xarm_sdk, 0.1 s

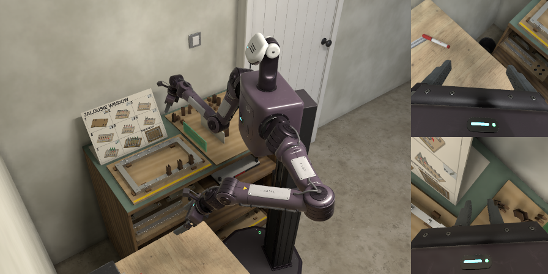R 378 -646 146, 29 -18 -94, -43 -90 4, 30. L 473 273 265, 56 -32 -77, -50 -87 0, 110. Base. Camera 599 1207 1425, -18 -76 -63, -97 25 -2
right.set_servo_cartesian([377.6, -646.2, 145.9, 177.7, -19.9, -24.6])
right.set_gripper_position(235)
left.set_servo_cartesian([473.5, 273.5, 265.4, 179.8, -40.0, -29.9])
left.set_gripper_position(850)
base.move(0.0, 0.0, 0.0)

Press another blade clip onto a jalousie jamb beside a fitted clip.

right.set_servo_cartesian([339.1, -688.0, 128.4, 177.9, -17.4, -20.2])
left.set_servo_cartesian([473.5, 273.0, 265.5, 179.9, -40.0, -29.9])
base.move(-0.1, 0.1, 0.0)
